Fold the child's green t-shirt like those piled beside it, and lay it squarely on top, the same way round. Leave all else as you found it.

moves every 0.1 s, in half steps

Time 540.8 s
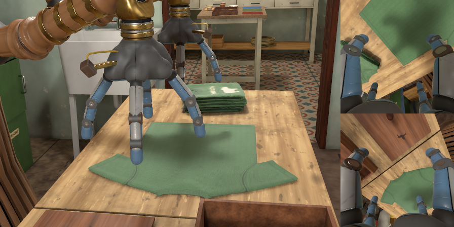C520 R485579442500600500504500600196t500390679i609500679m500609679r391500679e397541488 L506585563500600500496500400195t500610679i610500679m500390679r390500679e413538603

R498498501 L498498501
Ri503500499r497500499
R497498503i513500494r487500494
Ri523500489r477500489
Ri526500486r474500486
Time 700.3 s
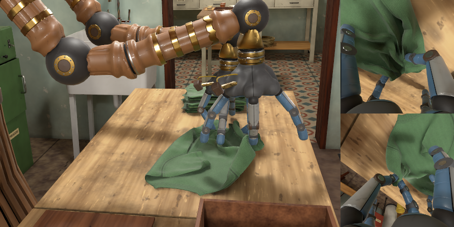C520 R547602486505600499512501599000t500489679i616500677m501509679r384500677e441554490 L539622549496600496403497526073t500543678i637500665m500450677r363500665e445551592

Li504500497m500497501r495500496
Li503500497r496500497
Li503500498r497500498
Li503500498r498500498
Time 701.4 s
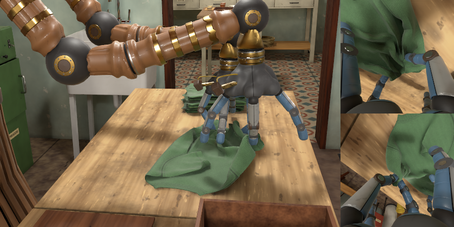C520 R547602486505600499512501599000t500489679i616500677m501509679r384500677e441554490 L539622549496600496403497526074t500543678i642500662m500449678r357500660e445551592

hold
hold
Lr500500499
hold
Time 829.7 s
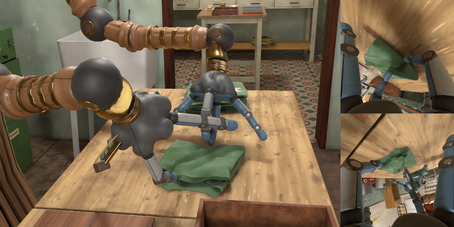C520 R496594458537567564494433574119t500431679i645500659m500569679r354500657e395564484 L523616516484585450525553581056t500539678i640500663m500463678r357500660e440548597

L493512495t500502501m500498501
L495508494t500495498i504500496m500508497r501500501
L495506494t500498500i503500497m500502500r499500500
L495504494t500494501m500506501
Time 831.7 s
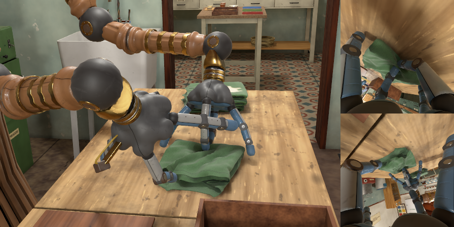C520 R496594458537567564494433574119t500431679i645500659m500569679r354500657e395564484 L521619510485585449525553581000t500514678i617500676m500495673r383500676e440548595

L498486501503500500500t500476484
L498480501
L500474500503500497500
L497472500504500499500m500527479
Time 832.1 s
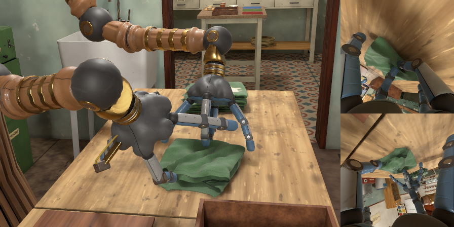C520 R496594458537567564494433574119t500431679i645500659m500569679r354500657e395564483 L521615510485586451525551582000t500513678i616500677m500494674r384500677e439548595

L494472499504502499500
L496470498504500499500
L497470497506500498500
L496472495506500498500
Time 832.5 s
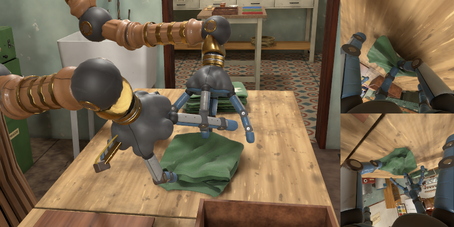C520 R496594458537567564494433574119t500431679i645500659m500569679r354500657e395564483 L520609510486588455526547584000t500513678i616500677m500494674r384500677e440548594

L496474495504500499500
L497478497504500499500
L499482496504502499500
L497488497
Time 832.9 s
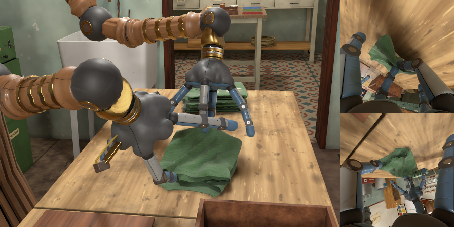C520 R496594458537567564494433574119t500431679i645500659m500569679r354500657e395564483 L520605509487590458527544586000t500513678i616500677m500494674r384500677e440547593

hold
hold
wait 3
L497490500502500499500
L497480497504500499500
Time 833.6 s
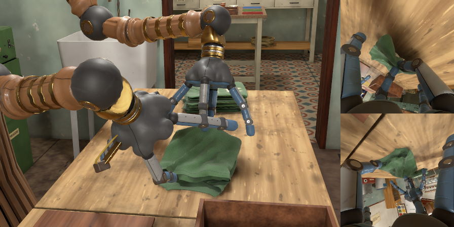C520 R496594458537567564494433574119t500431679i645500659m500569679r354500657e394564484 L520604508487590459527543586000t500513678i616500677m500494674r384500677e441547593

L496474495506500498500
L496472495507500496500
L496468493510500497500
L495464491510500497500
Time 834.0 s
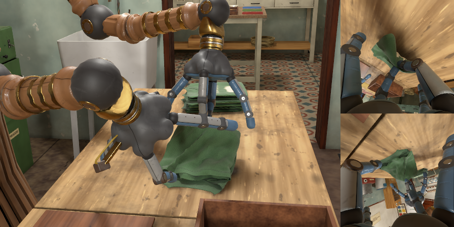C520 R496594458537567564494433574119t500431679i645500659m500569679r354500657e395564484 L520598507489593464528537589000t500513678i616500677m500494674r384500677e442545591

L494462492510500497500
L493462495510500497500
L495462497510500497500
L495460497512500498500
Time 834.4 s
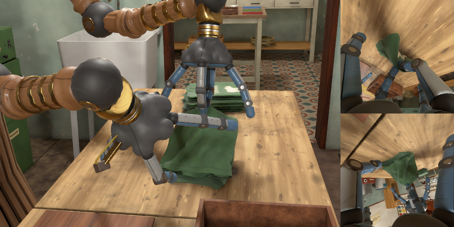C520 R496594458537567564494433574119t500431679i645500659m500569679r354500657e395564484 L519590505492596472528530591000t500513678i616500677m500494674r384500677e444543589

L496460498512500498500
L496462498510500497500
L496464498510502497500
L495464497509502498500
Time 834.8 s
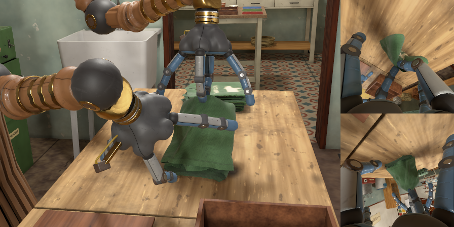C520 R496594458537567564494433574119t500431679i645500659m500569679r354500657e394564484 L518582505494598480529521593000t500513678i616500677m500494674r384500677e447540586

L497468497509500498500
L500470497509500498500
L499472498507500499500
L496478498506500498500
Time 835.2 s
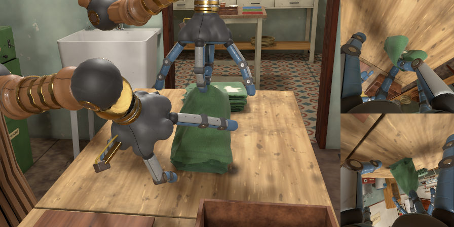C520 R496594458537567564494433574119t500431679i645500659m500569679r354500657e394564484 L519576504495599485529516594000t500513678i616500677m500494674r384500677e450537583

hold
L497494503
hold
hold
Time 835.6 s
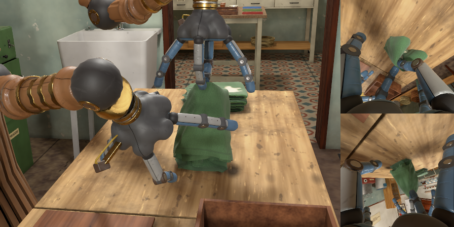C520 R496594458537567564494433574119t500431679i645500659m500569679r354500657e394564484 L518574504496599487530514595000t500513678i616500677m500494674r384500677e450537583

hold
hold
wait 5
L494486502502498499500
L493474504503494497500
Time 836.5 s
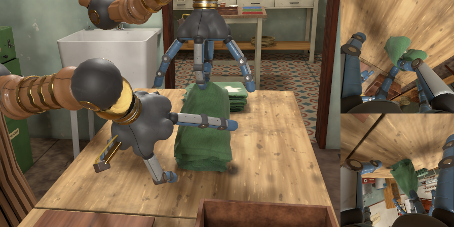C520 R496594458537567564494433574119t500431679i645500659m500569679r354500657e394564484 L518574504496599487529513595000t500513678i616500677m500494674r384500677e450537582

L491468505503494497500
L491466508503494497500
L491466508503494497500
L491468508506494498500e514490501
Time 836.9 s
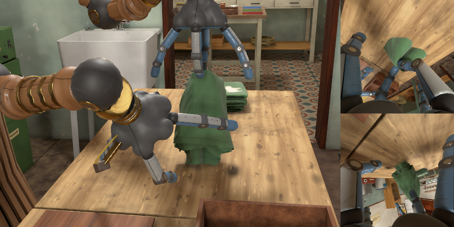C520 R496594458537567564494433574119t500431679i645500659m500569679r354500657e394564484 L517567505499599489525511596000t500514678i616500677m500495674r384500677e450536582

L491470508506492498500e532482520
L490476510505492496500e543476540
L491482518503490497500e537480542
L489488522501488502500e525488534
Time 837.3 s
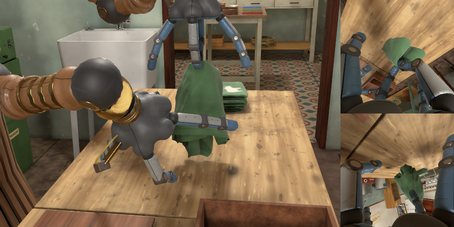C520 R496594458537567564494433574119t500431679i645500659m500569679r354500657e394564484 L515562507503600494518506598000t500514678i616500677m500495674r384500677e457533589

L490490519500486503500e519492526
L490490516498486501500e516492526
L491490518498486501500e517492527
L491490520500486500500e517490527
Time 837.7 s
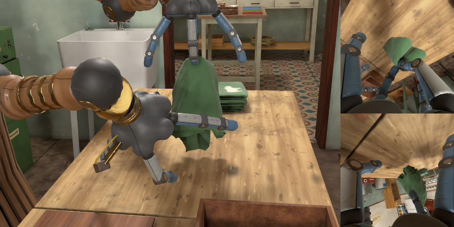C520 R496594458537567564494433574119t500431679i645500659m500569679r354500657e395564484 L513560510503600493509506599000t500514678i616500677m501495674r384500677e460532596

L489488522500486500500e517490530
L489488525498484501500e517488533
L489490527500484503500e517490533
L489488530501484502500e517488533
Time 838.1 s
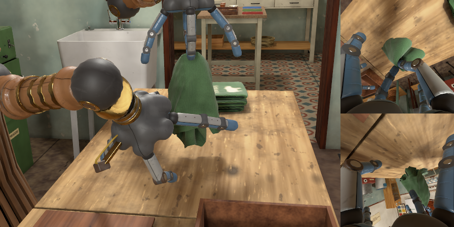C520 R496594458537567564494433574119t500431679i645500659m500569679r354500657e395564484 L511558516504600494495507600000t500514678i616500677m501495674r384500677e463531603

L489488530500484500500e515488537
R498498501 L490490532500484500500e513488538
L490492535501484502500e511492535
L490492535501482502500e510492534
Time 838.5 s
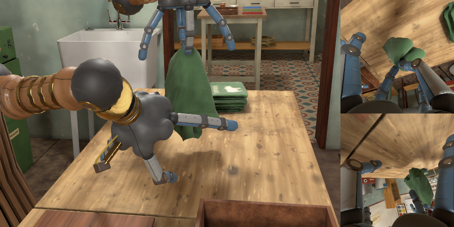C520 R496594458537567564494433574119t500431679i645500659m500569679r354500657e395564483 L509556522505600495483506598000t500514678i616500677m501495674r384500677e465529612

L491492533500482500500e509492536
L490492535498482501500e508492535
L487494534500482503500e505492535
L488498536501482502500e504494533
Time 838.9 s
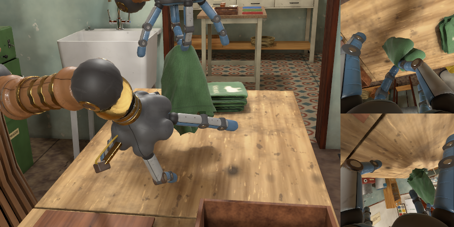C520 R496594458537567564494433574119t500431679i645500659m500569679r354500657e395564483 L508555529506600495470507595000t500514678i616500677m501495674r384500677e466528620

L488498536500482500500e502496534
L488498536500482500500e501496536
L488498539501482502500e501494536
L488498539501482502500e500494534
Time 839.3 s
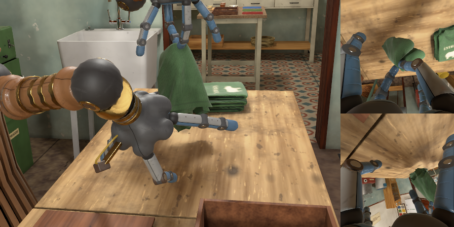C520 R496594458537567564494433574119t500431679i645500659m500569679r354500657e395564483 L505555537507600496456507589000t500514678i616500677m502495674r384500677e465528628

L488498536500480500500e498494533
L488498536498480501500e498494533
L486498537500482503500e497496534
L485498538500482503500e497494534
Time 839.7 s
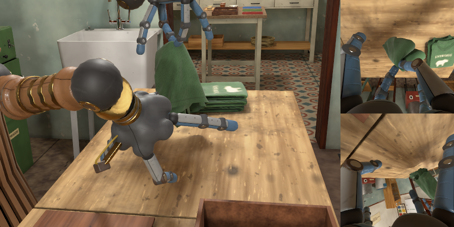C520 R496594458537567564494433574119t500431679i645500659m500569679r354500657e395564483 L503555545507600497443507582000t500514678i616500677m502495674r384500677e464528636

L483498540501480502500e495494535
L483500540501480502500e494496536
L483500540500482503500e491496536
L483498540500482503500e491496536
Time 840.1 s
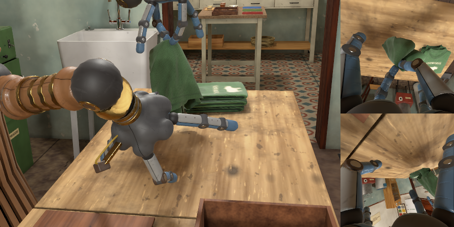C520 R496594458537567564494433574119t500431679i645500659m500569679r354500657e395564483 L500555553507600497431506572000t500514678i616500677m502495674r384500677e462527645

L485498538500480500500e490496535
L485498538500480500500e490496535
L483498540500482503500e491494536
L483498540500482503500e493488539
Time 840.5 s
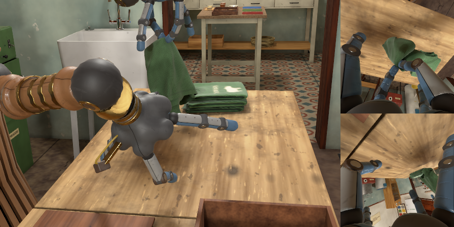C520 R496594458537567564494433574119t500431679i645500659m500569679r354500657e395564483 L497555561507600498422507562000t500514678i616500677m502495674r384500677e459527653

L485498541501482502500e496480545
L487498541501482502500e498474548
L489498543500482503500e497472549
L489496543500482503500e497470549
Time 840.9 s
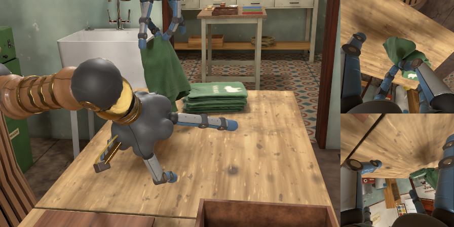C520 R496594458537567564494433574119t500431679i645500659m500569679r354500657e395564483 L494555571506600499413506549000t500514678i616500677m503495674r384500677e458522664

L489494543500482500500e497468549
L487496541498482501500e494466549
L487496541500482503500e494464549
L489494543500484503500m497526480e493460548
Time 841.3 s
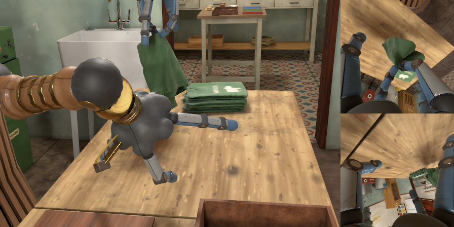C520 R496594458537567564494433574119t500431679i645500659m500569679r354500657e395564483 L492554580506600499407506536000t500514678i616500677m503495674r384500677e456514675

L490496542500484503500e493458548
L491500539498484501500e491456546
L491500539500488503500e491456546
L495500541500490503500e492452543
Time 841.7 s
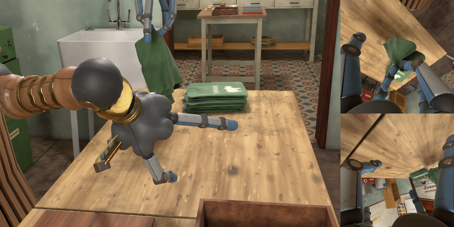C520 R496594458537567564494433574119t500431679i645500659m500569679r354500657e395564483 L490555589505600500403505526000t500514678i616500677m503495674r384500677e454505686

L496500539500490503500e493448542
L496498539500490503500e492446540
L493500539500490503500e488450539
L495502541500490503500e478470533
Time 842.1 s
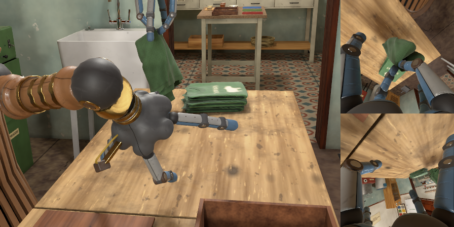C520 R496594458537567564494433574119t500431679i645500659m500569679r354500657e395564483 L489555598503600500402503518000t500514678i616500677m503495674r384500677e451494695

L493502539500492503500e473492527
L495502538500492503500e471500524
L496504537501492502500e472504520
L495504535501492502500e472500523
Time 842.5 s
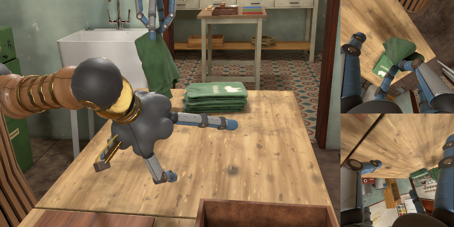C520 R496594458537567564494433574119t500431679i645500659m500569679r354500657e395564483 L489556606502600500401502512000t500514678i616500677m503495674r384500677e444493701

L494502534501492502500
L495500532501492502500
L497500528498492501500
L497502528498492501500
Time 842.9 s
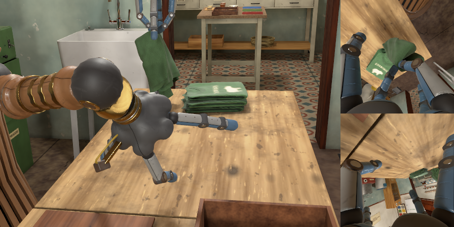C520 R496594458537567564494433574119t500431679i645500659m500569679r354500657e395564483 L488557614501600500400501505000t500514678i616500677m503495674r384500677e438493705

L497502528501494502500
L496500524501496502500
L497500513
hold
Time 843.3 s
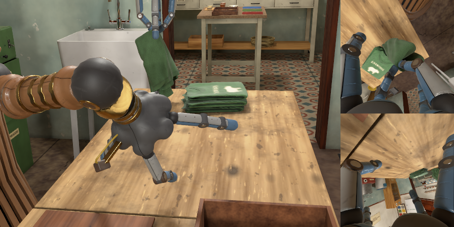C520 R496594458537567564494433574119t500431679i645500659m500569679r354500657e395564483 L488557619499600500400499502000t500514678i616500677m503495674r384500677e434493708

hold
hold
hold
hold
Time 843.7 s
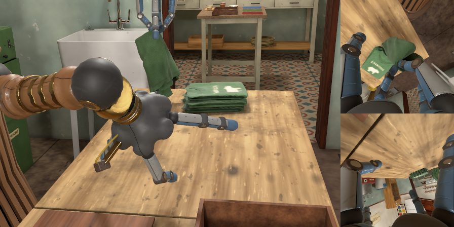C520 R496594458537567564494433574119t500431679i645500659m500569679r354500657e395564483 L488557619499600500400499502000t500514678i616500677m503495674r384500677e434493708

hold
L497498497
hold
hold
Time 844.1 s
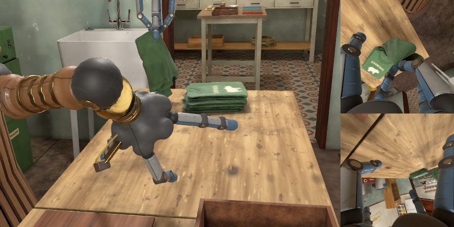C520 R496594458537567564494433574119t500431679i645500659m500569679r354500657e395564483 L488557618499600500400499502000t500514678i616500677m503495674r384500677e435493707

hold
hold
hold
hold
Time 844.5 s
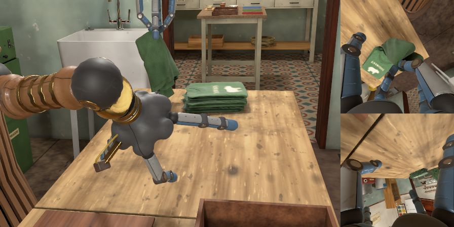C520 R496594458537567564494433574119t500431679i645500659m500569679r354500657e395564483 L488557618499600500400499502000t500514678i616500677m503495674r384500677e435493707

hold
hold
hold
hold
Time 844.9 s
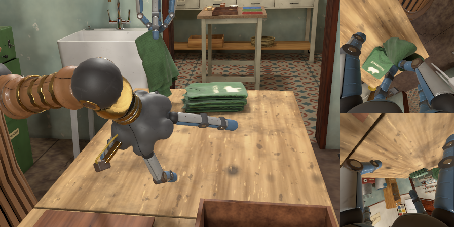C520 R496594458537567564494433574119t500431679i645500659m500569679r354500657e395564483 L488557618499600500400499502000t500514678i616500677m503495674r384500677e435493707

hold
hold
hold
hold
